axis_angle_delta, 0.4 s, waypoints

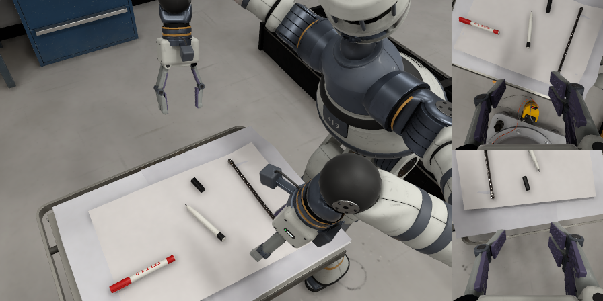R 422 -167 919, 19 35 -92, 98 -17 14, 72. L 442 236 939, 12 -35 -93, -94 -34 0, 72. Camera 673 486 1512, -33 -59 -74, -87 50 -1

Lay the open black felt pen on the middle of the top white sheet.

done
